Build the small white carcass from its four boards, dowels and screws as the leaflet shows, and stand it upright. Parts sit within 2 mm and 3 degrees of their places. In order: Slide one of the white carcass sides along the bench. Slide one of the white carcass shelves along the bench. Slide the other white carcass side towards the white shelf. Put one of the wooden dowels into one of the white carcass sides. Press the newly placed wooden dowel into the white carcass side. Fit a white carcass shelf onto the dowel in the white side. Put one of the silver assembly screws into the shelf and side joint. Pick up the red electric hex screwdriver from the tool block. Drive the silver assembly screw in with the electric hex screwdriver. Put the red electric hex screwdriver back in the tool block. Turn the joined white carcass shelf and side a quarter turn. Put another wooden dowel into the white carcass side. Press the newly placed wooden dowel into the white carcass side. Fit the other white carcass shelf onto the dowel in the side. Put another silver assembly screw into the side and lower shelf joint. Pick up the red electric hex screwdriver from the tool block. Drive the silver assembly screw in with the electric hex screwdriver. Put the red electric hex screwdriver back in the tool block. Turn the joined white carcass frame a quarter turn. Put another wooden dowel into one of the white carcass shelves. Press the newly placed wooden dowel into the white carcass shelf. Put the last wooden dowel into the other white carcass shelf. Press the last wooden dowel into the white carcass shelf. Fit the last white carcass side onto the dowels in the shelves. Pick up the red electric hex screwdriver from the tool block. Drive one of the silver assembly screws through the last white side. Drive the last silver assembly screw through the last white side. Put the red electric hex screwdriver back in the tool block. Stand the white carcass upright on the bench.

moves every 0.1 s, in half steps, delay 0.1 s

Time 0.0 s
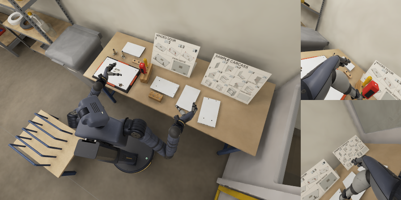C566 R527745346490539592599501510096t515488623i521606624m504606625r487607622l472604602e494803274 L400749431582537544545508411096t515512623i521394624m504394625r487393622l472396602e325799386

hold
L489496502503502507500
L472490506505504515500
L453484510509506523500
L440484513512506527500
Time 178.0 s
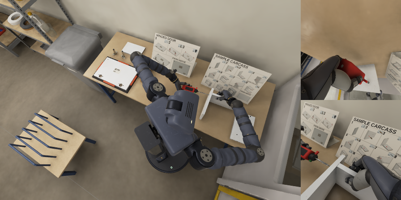C566 R598792379463591519530493595009t516532624i521557626m502554625r488552622l472553610e615741267 L545796401592501461518410541028t537474622i519426625m504435623r488440620l473433609e446720432

hold
Lr500501500
Lr500504499
L522498495
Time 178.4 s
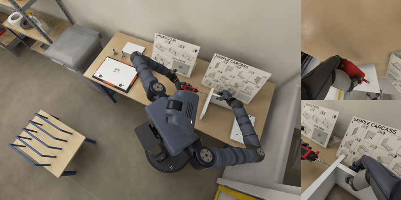C566 R598792379463591519530493595009t516532624i521557626m502554625r488552622l472553610e615741267 L545796401592501461518411541028t538474622i519426625m504435623r488437621l473433609e446720432

L522498495r500499500
Lr500496501
hold
L522498495r500501500
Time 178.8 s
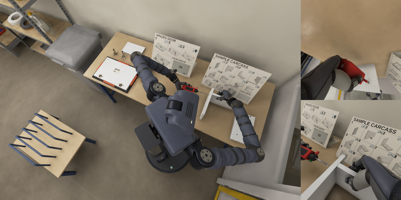C566 R598792379463591519530493595009t516532624i521557626m502554625r488552622l472553610e615741267 L545796401592501461518411541028t538474622i519426625m504435623r488438620l473433609e446720432

L522498493r500504499
hold
Lr500499501
Lr500496501
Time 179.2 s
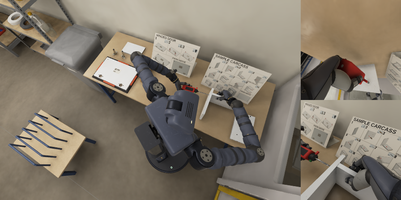C566 R598792379463591519530493595009t516532624i521557626m502554625r488552622l472553610e615741267 L545796400592501461518411541028t538474622i519426625m504435623r488440620l473433609e446720432

Lr500495501
hold
Lr500504499
hold
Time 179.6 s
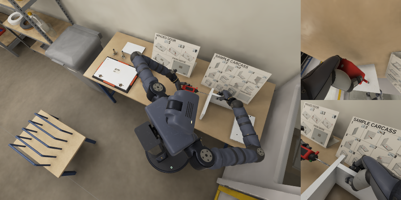C566 R598792379463591519530493595009t516532624i521557626m502554625r488552622l472553610e615741267 L545796400592501461518410541028t538474622i519426625m504435623r488435621l473433609e446720432

hold
Lr500497501
Lr500495502
hold
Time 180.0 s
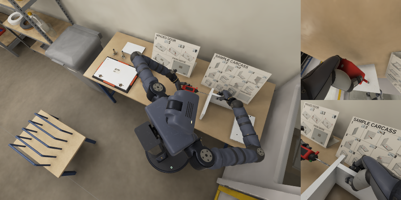C566 R598792379463591519530493595009t516532624i521557626m502554625r488552622l472553610e615741267 L545796400592501461518411541028t538474622i519426625m504435623r488439620l473433609e446720432

L524498493r500501500
L524498491
Lr500501499
Lr500498500
